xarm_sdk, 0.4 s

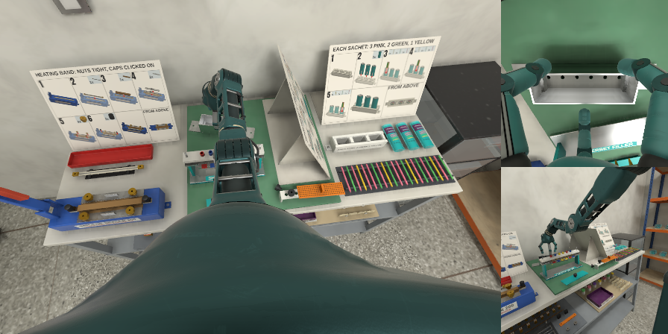R 699 34 86, 13 -4 -99, -71 -70 -7, 92, tips 0 -55 152, 47 27 152, -47 27 152. Base. Head -7 62. Camera 94 -8 773, 47 -6 -88, -12 -99 0
arm.set_servo_cartesian([699.2, 34.4, 86.5, -176.0, -6.9, -45.7])
arm.set_gripper_position(532)
arm.move_thumb(0.0, -54.6, 152.2)
arm.move_index(47.2, 27.3, 152.1)
arm.move_middle(-47.1, 27.2, 152.3)
base.move(0.0, 0.0, 0.0)
head.move(-7.0, 62.0)

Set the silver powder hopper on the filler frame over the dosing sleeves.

arm.set_servo_cartesian([698.6, 36.6, 70.7, -176.0, -6.9, -45.6])
arm.move_thumb(0.0, -55.1, 152.2)
arm.move_index(47.8, 26.9, 152.1)
arm.move_middle(-47.7, 26.9, 152.3)
